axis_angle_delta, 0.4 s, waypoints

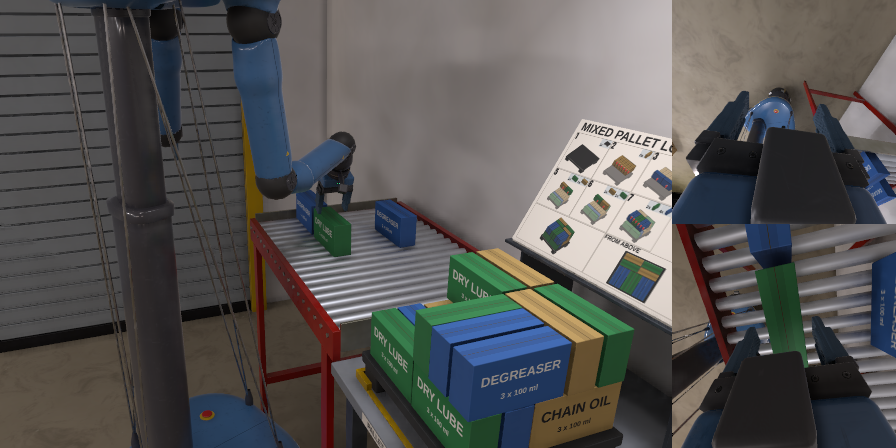R 469 -29 128, 12 32 -94, 94 -35 0, 76. L 252 658 192, 0 0 -100, 94 -34 0, 94. Base. Camera -655 -1288 687, 63 70 -34, 74 -67 1

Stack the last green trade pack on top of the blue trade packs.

right position: 0.1 0.2 -3.5; rotation: 0.85 -0.20 -0.49 0.2
left position: 0.0 0.0 0.0
base: 0.0 0.0 0.0
